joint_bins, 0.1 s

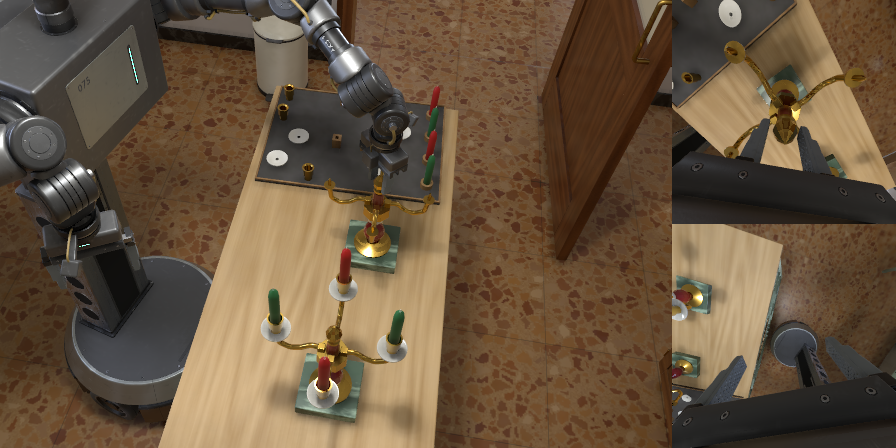R joints 153 53 -125 133 -80 37 -152, 360 -360 1240, 0 0 -100, -72 -70 0, 110. L joints 110 3 -138 58 -58 41 -154, 670 172 1080, 0 0 -100, 85 -53 0, 40. Torso joints 825. Base. Camera 951 -783 2200, -23 57 -79, 91 41 4

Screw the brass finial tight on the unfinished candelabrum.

128 128 128 128 128 128 128 255 124 129 137 122 117 123 162 92 128 128 128 128
